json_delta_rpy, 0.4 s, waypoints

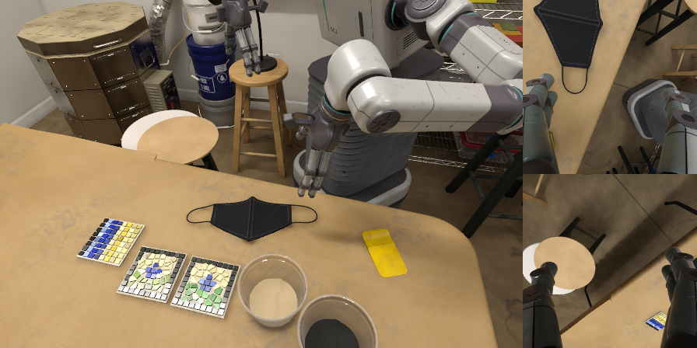R 563 57 964, 0 0 -100, 0 100 0, 126, tips 0 -75 146, 12 74 147, -12 74 147. L 585 394 868, 14 -32 -94, -46 -86 22, 126, tips 0 75 145, 12 -74 147, -12 -74 147. Camera 883 789 1310, -32 -64 -70, -88 48 -5

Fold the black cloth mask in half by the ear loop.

{"right": {"position": {"x": 0.0, "y": 0.1, "z": 0.3}, "rotation": {"roll": 0.1, "pitch": -0.1, "yaw": 0.0}}, "left": {"position": {"x": 32.3, "y": 12.1, "z": -5.5}, "rotation": {"roll": 5.8, "pitch": -2.8, "yaw": -2.8}}}
